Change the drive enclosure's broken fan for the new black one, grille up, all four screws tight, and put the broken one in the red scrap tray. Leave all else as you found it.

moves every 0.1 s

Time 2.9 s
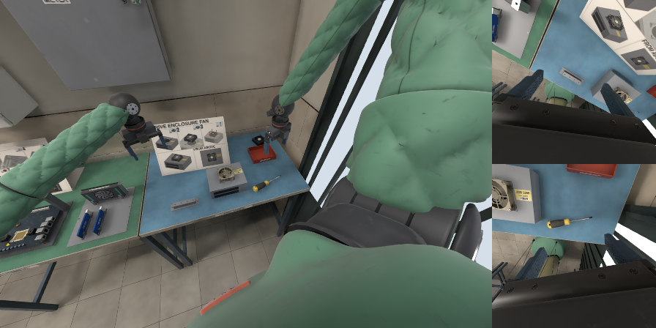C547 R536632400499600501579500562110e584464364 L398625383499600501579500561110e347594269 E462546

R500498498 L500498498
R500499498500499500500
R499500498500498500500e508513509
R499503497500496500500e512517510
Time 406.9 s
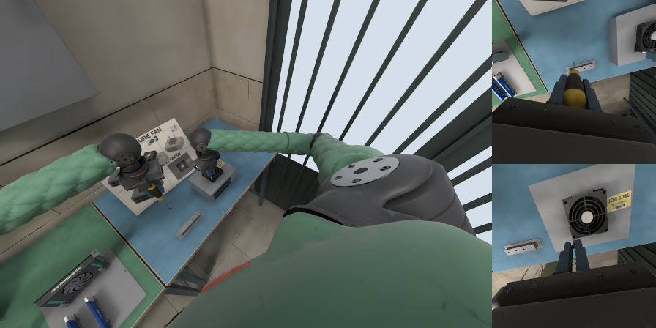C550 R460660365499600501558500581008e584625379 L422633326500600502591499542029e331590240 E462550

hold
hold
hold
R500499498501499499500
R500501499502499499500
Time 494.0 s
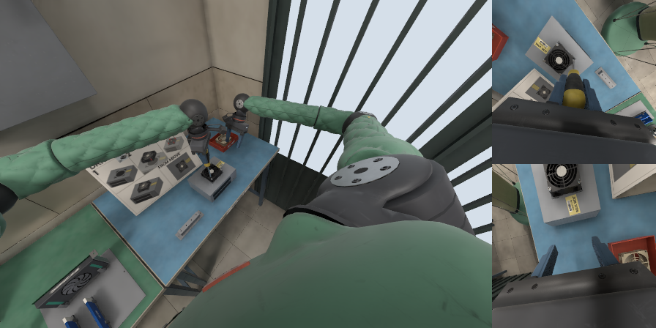C551 R484656412474590465419499558066e612600378 L460632364502600499503499400029e358577289 E462550

L500499499500448500500e505513502
L500498500500448500500
L500498500500448500500
L500498500500447500500
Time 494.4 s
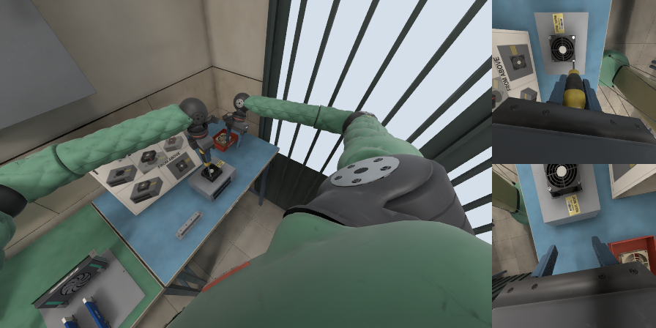C551 R484655412474590465419499558066e613600378 L460631365501600501572499431029e359582289 E462550

L499499499500447500500
L499499499500447500500e506515499
L498499499500447500500
L498498498500448500500
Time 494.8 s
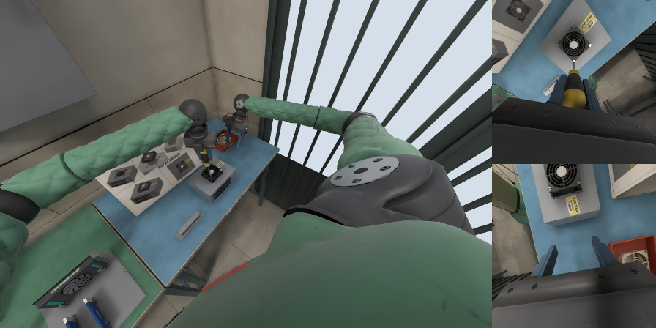C551 R484656412474590465419499558066e612600378 L460633366501600501600499503029e361590287 E462550

L499499498500448500500
L499498498500448500500e507517500
L499499498500447500500
L499499498500449500500e507515500
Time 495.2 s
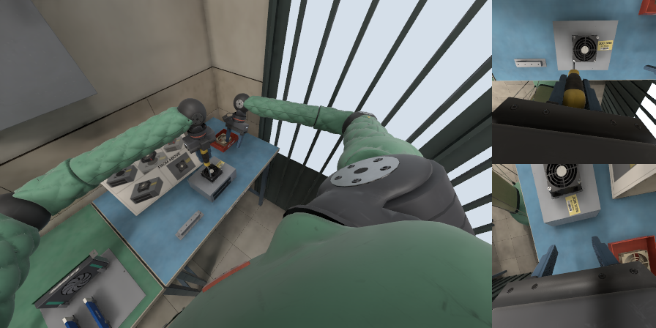C551 R484656412474590465419499558066e612600378 L459632366500600501569500572029e363597286 E462550

L500498497501458500500e502498502
L500497497501470501500e499489504
L499498498500484500500
hold
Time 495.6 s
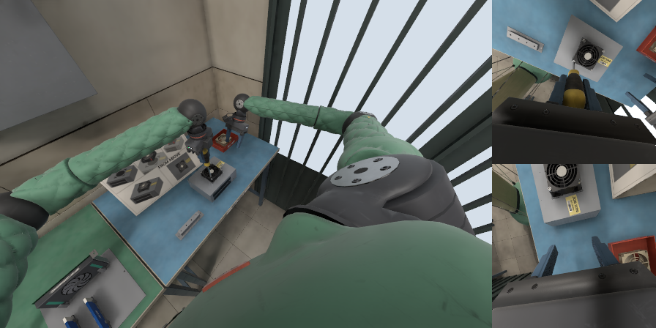C551 R484656412474590465419499558066e612600378 L458632366499600501538500593029e362596286 E462550

L500498499500499500500
hold
L501498498
hold
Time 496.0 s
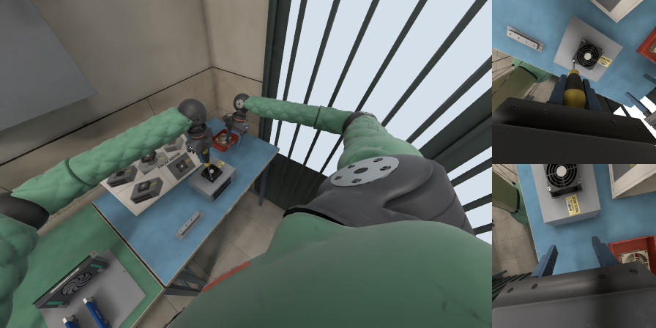C551 R484656412474590465419499558066e612600378 L459632365499600501537500593029e362596286 E462550

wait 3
L500498498
hold
hold
L500499498
L500501498
L500503498
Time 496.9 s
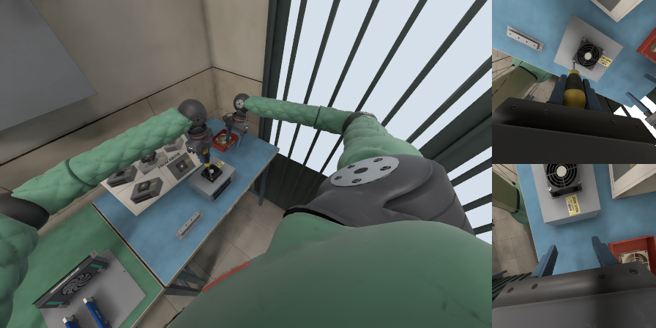C551 R484656412474590465419499558066e612600378 L459632365499600501538500593029e362596286 E462550

L500504498
L500504498
L500503498
hold
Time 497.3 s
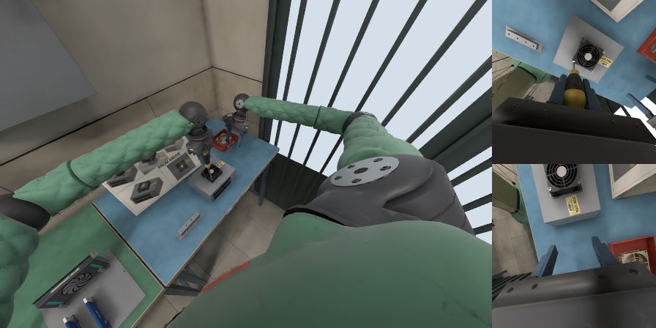C551 R484656412474590465419499558066e612600378 L459634365498600502538499593029e362597286 E462550

hold
L499501499499505499500
L499501500499515499500
L501502498500525500500
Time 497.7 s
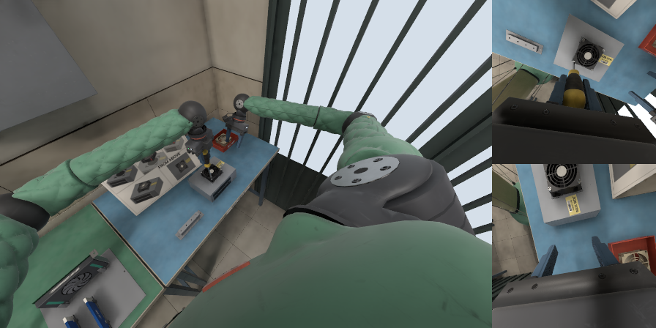C550 R484656412474590465419499558066e612600378 L458634366499600501546500589029e362596286 E462550

L501501497501532500500
L501501499500536500500
L501501499499538500500
L501501498500538500500
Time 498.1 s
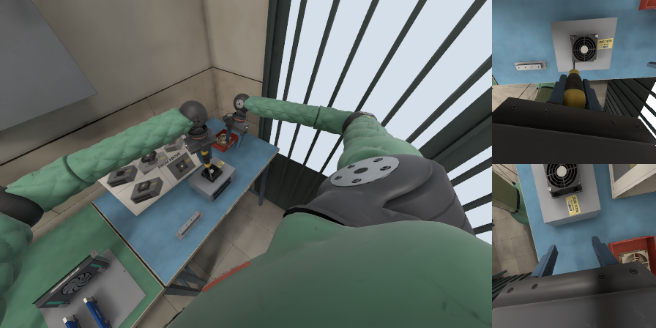C550 R484656412474590465419499558066e612600378 L459634366499600501583500555029e361592287 E462550

L502502498500538500500
L501502497500539500500
L501501497500538500500
L500501497500538499500
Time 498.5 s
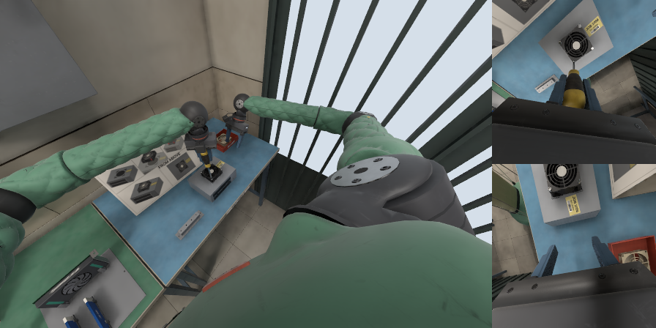C550 R484656412474590465419499558066e612600378 L460634366500600502600500502029e360587288 E462550

L501501498499538500500
L501501498499537500500
L501502498499538500500
L501502496500538500500
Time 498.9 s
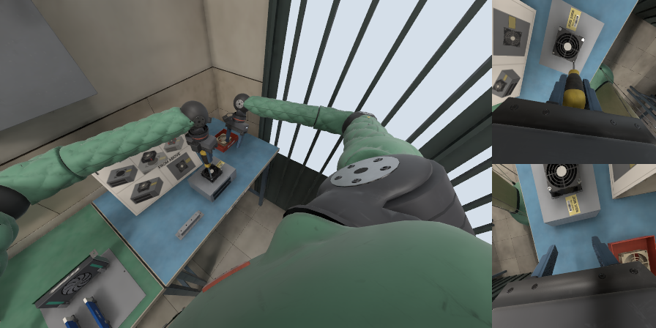C551 R484656412474590465419499558066e612600378 L460634366501600501586500449029e360583289 E462550

L501501496500538500500
L501501497499538500500
L500501497499538500500
L500502497499538500500
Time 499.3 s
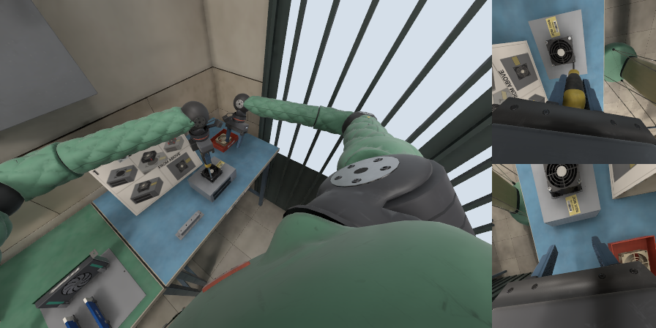C551 R484656412474590465419499558066e612600378 L461634365501600501546500411029e359580289 E462550

L500502497499538500500
L499501495500538500500
L499501495500538500500
L499501497499538500500
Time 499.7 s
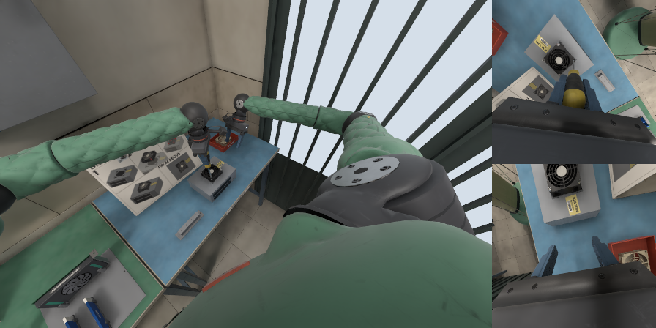C551 R484656412474590465419499558066e612600378 L460634364502600501493501400029e358577289 E462550

L500502497499539501500
L500502497499538501500
L498502497499538500500
L498501497499537500500
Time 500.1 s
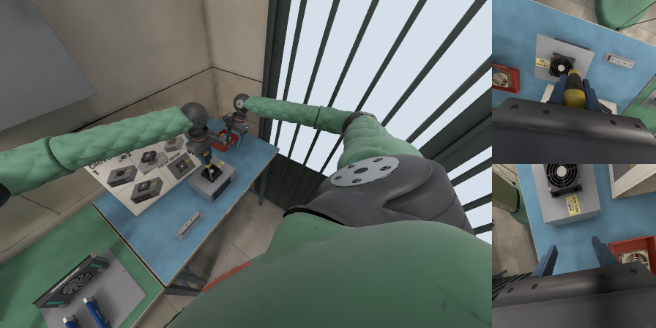C551 R484656412474590465419499558066e612600378 L460634364501600500441500419029e358573290 E462550

L498501498499538500500
L499502497500539501500
L499502497500538501500
L499501497500538501500
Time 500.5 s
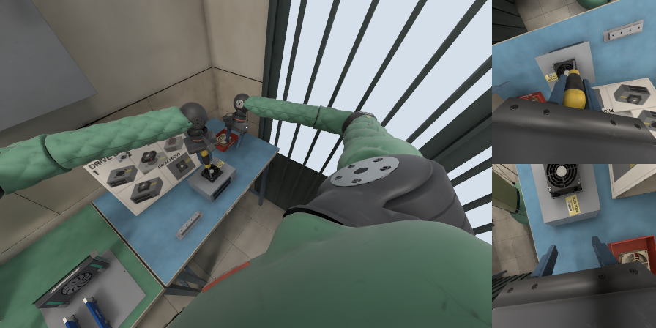C550 R484656412474590465419499558066e612600378 L459634364500600499407500463029e357571290 E462550

L498501499499538500500
L498501499499538500500
L498502498500536500500
L499502497501531501500
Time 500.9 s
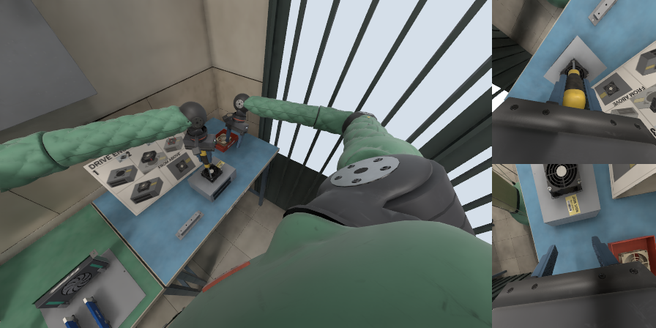C551 R484656412474590465419499558066e612600378 L459634364500600499401500517029e357569290 E462550

L500501498500523501500
L500501498500512501500
hold
hold
